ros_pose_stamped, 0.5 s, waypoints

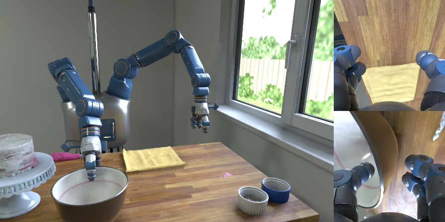R 742 -12 103, 52 0 -86, -86 0 -52, 40, tips 0 -32 116, 15 30 118, -15 30 118. L 451 480 136, 9 1 -100, 100 0 9, 74, tips 0 49 116, 15 -47 117, -15 -47 117. Camera 1453 34 469, -94 26 -23, 26 96 1
right_pose: {position: {x: 0.7417, y: -0.0116, z: 0.1034}, orientation: {x: -0.680, y: 0.683, z: -0.190, w: 0.189}}
right_gripper: {position: 0.0401}
right_thumb: {thumb_x: 0.0000, thumb_y: -0.0323, thumb_z: 0.1158}
right_index: {index_x: 0.0154, index_y: 0.0303, index_z: 0.1176}
right_middle: {middle_x: -0.0154, middle_y: 0.0305, middle_z: 0.1177}
left_pose: {position: {x: 0.4512, y: 0.4795, z: 0.1361}, orientation: {x: 0.707, y: 0.705, z: 0.036, w: 0.031}}
left_gripper: {position: 0.0736}
left_thumb: {thumb_x: 0.0000, thumb_y: 0.0487, thumb_z: 0.1164}
left_index: {index_x: 0.0152, index_y: -0.0475, index_z: 0.1171}
left_middle: {middle_x: -0.0150, middle_y: -0.0473, middle_z: 0.1173}

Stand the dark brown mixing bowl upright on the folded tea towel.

right_pose: {position: {x: 0.7417, y: -0.0112, z: 0.1035}, orientation: {x: -0.681, y: 0.684, z: -0.186, w: 0.185}}
right_gripper: {position: 0.0216}
right_thumb: {thumb_x: 0.0000, thumb_y: -0.0234, thumb_z: 0.1158}
right_index: {index_x: 0.0154, index_y: 0.0200, index_z: 0.1172}
right_middle: {middle_x: -0.0154, middle_y: 0.0198, middle_z: 0.1173}
left_pose: {position: {x: 0.4511, y: 0.4793, z: 0.1361}, orientation: {x: 0.707, y: 0.705, z: 0.036, w: 0.031}}
left_gripper: {position: 0.0738}
left_thumb: {thumb_x: 0.0000, thumb_y: 0.0484, thumb_z: 0.1167}
left_index: {index_x: 0.0152, index_y: -0.0477, index_z: 0.1171}
left_middle: {middle_x: -0.0151, middle_y: -0.0476, middle_z: 0.1173}
